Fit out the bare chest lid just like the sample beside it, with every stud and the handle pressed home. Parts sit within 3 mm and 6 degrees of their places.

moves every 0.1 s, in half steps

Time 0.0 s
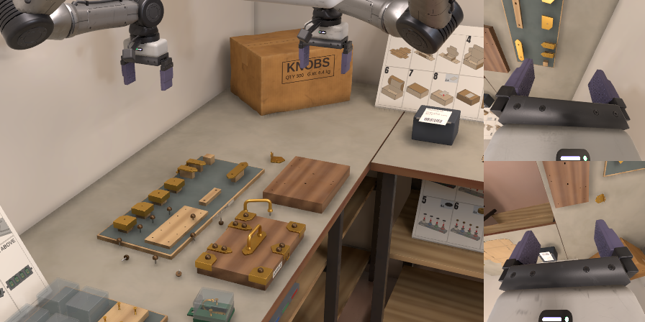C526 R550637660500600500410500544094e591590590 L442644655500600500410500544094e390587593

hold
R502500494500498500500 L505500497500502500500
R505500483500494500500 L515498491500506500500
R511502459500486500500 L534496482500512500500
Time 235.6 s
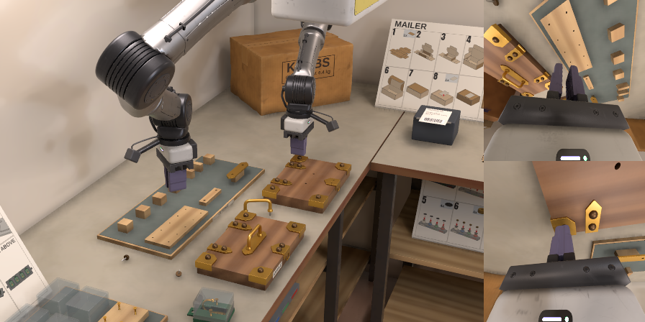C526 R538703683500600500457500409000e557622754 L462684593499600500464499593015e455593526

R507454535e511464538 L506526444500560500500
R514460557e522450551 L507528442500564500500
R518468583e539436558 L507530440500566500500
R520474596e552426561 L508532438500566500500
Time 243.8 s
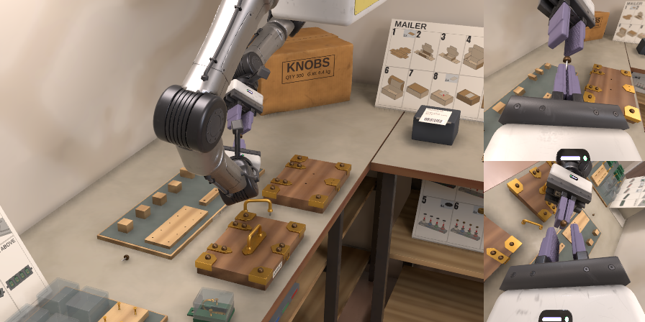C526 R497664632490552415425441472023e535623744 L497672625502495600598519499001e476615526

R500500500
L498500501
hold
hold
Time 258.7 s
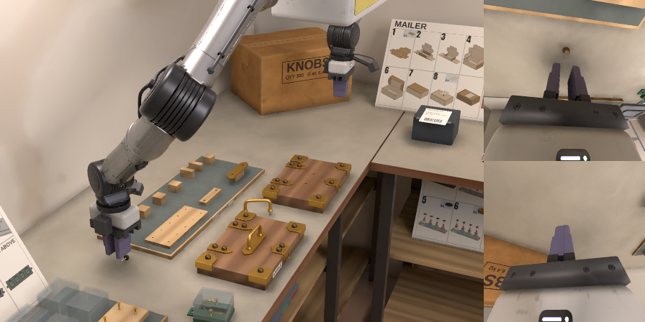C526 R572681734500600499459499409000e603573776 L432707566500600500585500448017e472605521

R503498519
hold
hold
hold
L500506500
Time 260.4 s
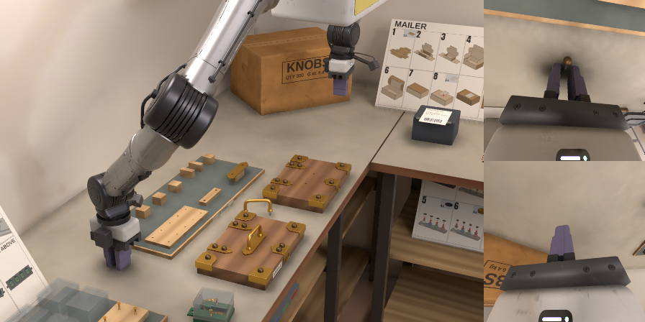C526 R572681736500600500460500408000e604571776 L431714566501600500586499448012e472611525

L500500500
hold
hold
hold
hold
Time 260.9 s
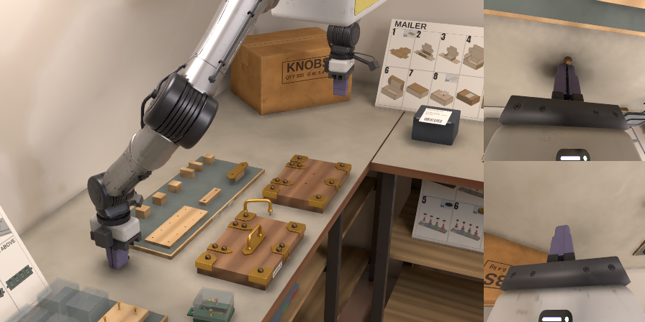C526 R572681736500600500460500408000e604571776 L432714566501600500586500448001e472611525

L498494499
L498486499
L499474498
L501468498
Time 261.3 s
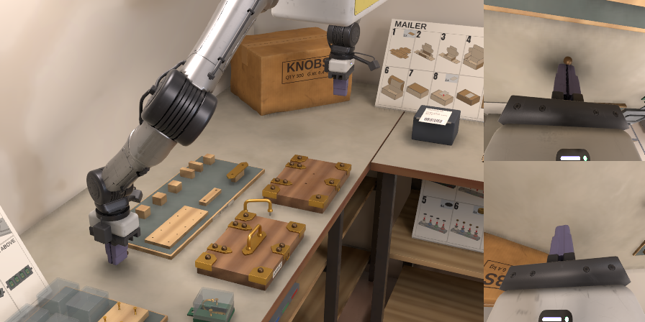C526 R572681736500600499460500408000e604571776 L431710566501600500586500448001e472609523

L500472500
L499482502
L499492502
L500496500
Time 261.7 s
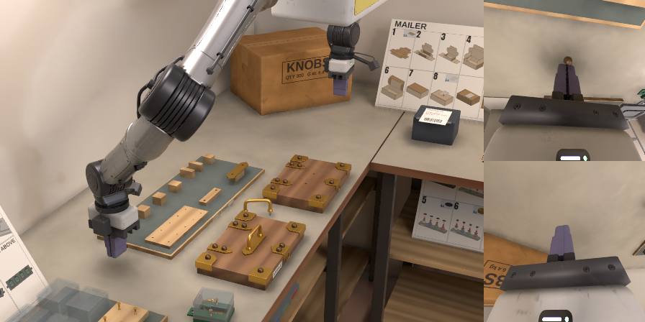C526 R572681736500600500460500408000e604571776 L431707566501600500586499448001e471606521

L500498500
hold
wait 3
R488498489498500501523 L508496510502500499500
R476496475493502502500 L518490525505498495500
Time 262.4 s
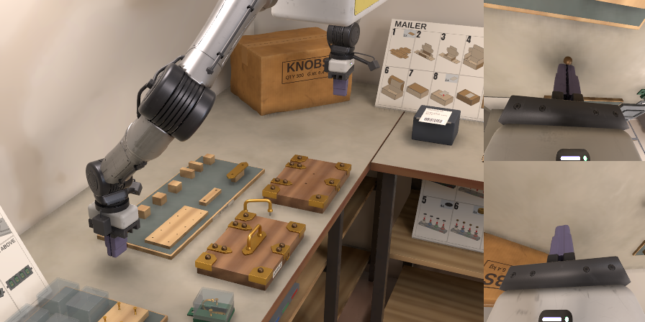C526 R572681735500600499460499408000e604571776 L432707567501600501586500448001e471605521

R456494453486504505500 L533482546509498490500
R440492437482504506500 L547476564512498487500
R427492425480504507500e446538509 L557470575512498485500
R422492420477504508500e438542507 L560468580515496483500
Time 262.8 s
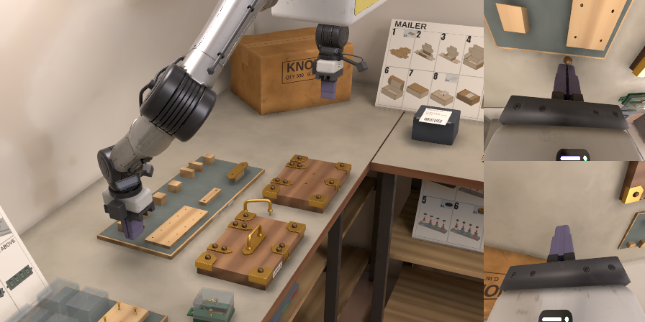C526 R560680723495599487458486410000e596578777 L441702579510599508586496450001e472606521

R418490419475504508500e434546501 L560468580515496481500
R417488416475504508500e436546500 L562468580517496482500
R418488417475504508500e433548495 L561466582517498484500
R420490417477504508500e432548491 L561466584515498483500
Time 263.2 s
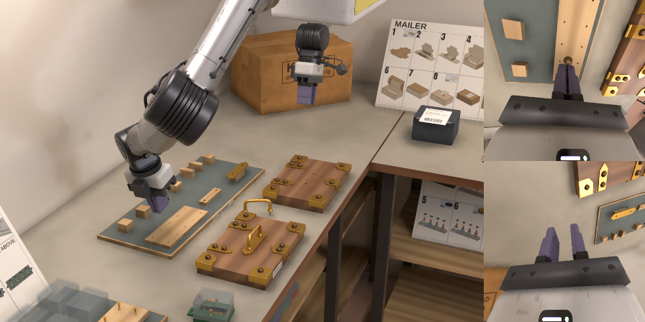C526 R542677705489595470457468416023e582588777 L454695596521596520587491451001e473609523

R419490421477504508500e431546486 L559468582515496481500
R419490423475506508500e434544483 L558468579517496482500
R419488423475506508500e435544479 L560466578517496484500
R419486421477504508500e434544475 L560466580515496483500
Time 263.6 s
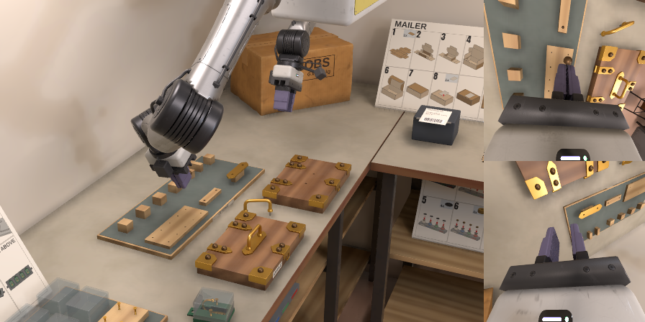C526 R525675688482587454456452424023e567598774 L467687613532589531587485452001e475615527

R420488419477504508500e434544468 L558468577515498483500
R420488417475504508500 L554470572514498485500
R422488418475504508500 L542476552511498488500
R425488423477506508500 L524486533506498493500
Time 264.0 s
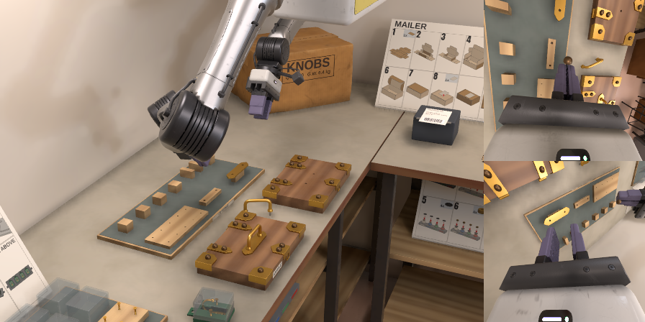C526 R508673671476577441457437435023e553607766 L478681628541582540586481452001e477621533

R421488422477506508500e444540454 L511492515
R419490421477504508500e437536450
R419492423477504508500e439534447 L500498500
R426496427480504507500e446532445 L500500500
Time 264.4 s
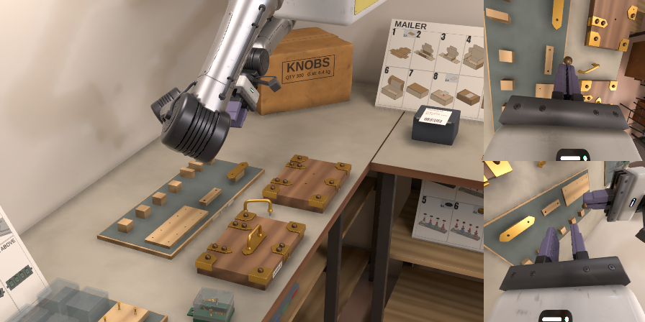C526 R491670654470564430459425449023e540615755 L479680630542581541586480452001e478622534

R443506435486504505500e458530448 L502500501
R460514446491502504500
R479516463
R491514479
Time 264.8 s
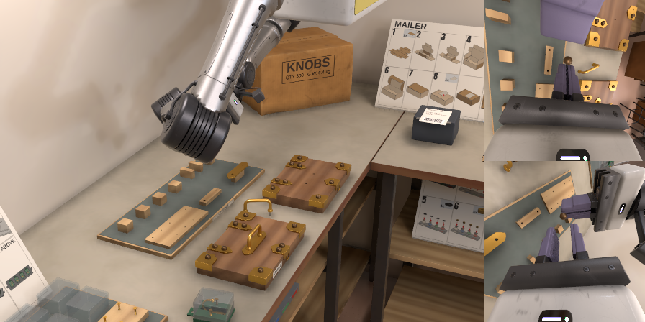C526 R481672642467558425460420456023e533621745 L480680630542581541586480452001e478622534

R498508491 L499500502
hold
hold
R500500500
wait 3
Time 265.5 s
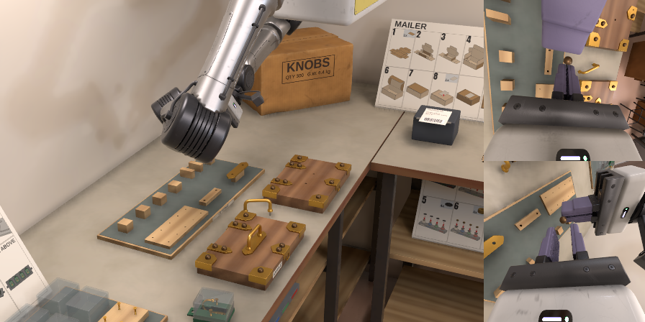C526 R481673641467558425460420455023e533622744 L480680630542581541586480452001e478622534

R499502498
R498506493
R497508487501498498500
R494510482501496498500
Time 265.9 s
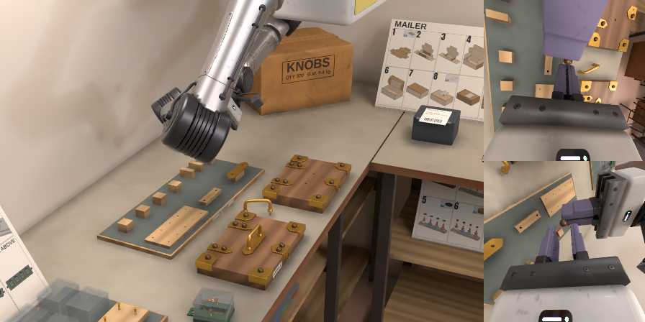C526 R480675639468558425460420455023e532622743 L480680630542581541586480452001e478622534

R492512483
R494510484
R499508489
R498504493
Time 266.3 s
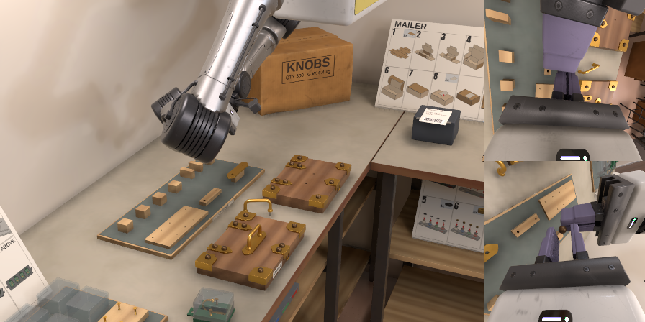C526 R479677636469558425460420455023e529623739 L480680630542581541586480452001e478622534

R499502498
hold
R502500501500500500484
hold
R500500500
hold
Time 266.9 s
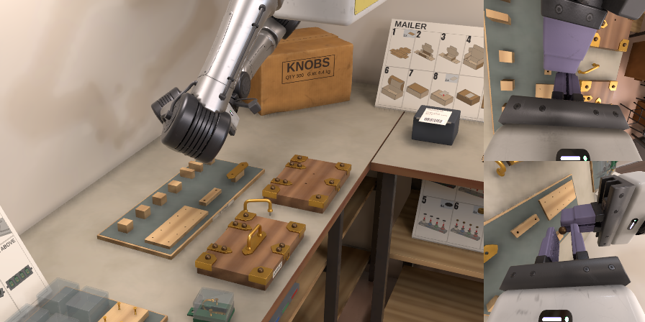C526 R479677636469558425460420455021e529623739 L480680630542581541586480452001e478622534

hold
hold
hold
hold
L500500500501500498514
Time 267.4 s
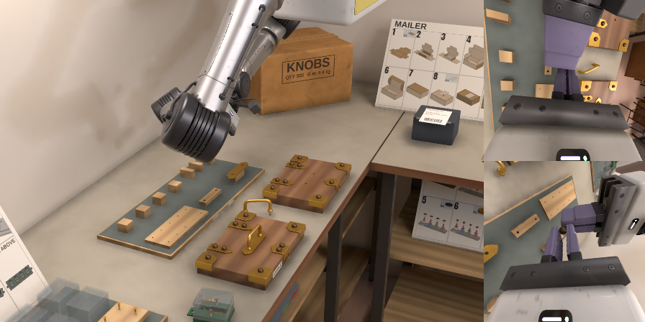C526 R479677636469558425460420454011e529623739 L480680630542581541586480452001e478622534

L500500500501500498508
hold
hold
hold
